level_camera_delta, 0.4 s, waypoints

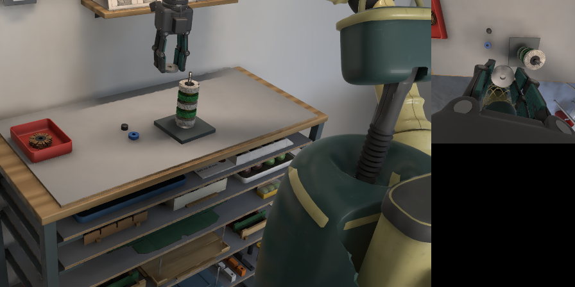R -54 514 1220, 0 100 0, 89 0 46, 42. Camera 756, 7 52 85, 99 -12 0

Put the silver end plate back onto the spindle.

R554508571500500500492
